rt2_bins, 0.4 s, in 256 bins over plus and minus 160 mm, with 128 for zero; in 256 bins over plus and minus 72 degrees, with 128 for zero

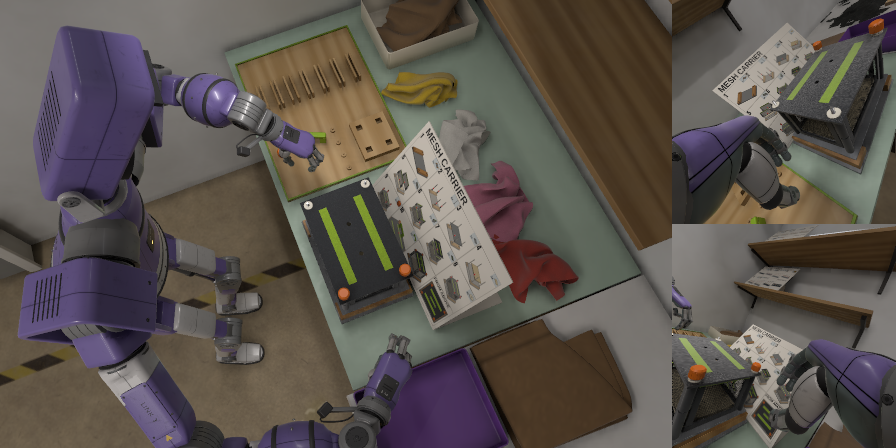R 516 -260 235, 14 53 -84, 60 63 50, 34, tips 15 23 124, 24 71 125, 6 71 125, -10 40 66. L 354 224 169, 0 0 -100, -97 25 0, 36, tips 15 -21 125, 24 -72 126, 7 -72 125, -10 -40 66. Base. Camera 454 -413 1414, -2 35 -94, 100 -8 -5

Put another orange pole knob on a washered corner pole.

0 128 128 128 128 128 128 166 128 128 128 128 128 128 128 128 128 128 128 128 102 182 86 128 128 119 160 128 128 128 128 128 128 128 128 128 128 128 128 128 128 128
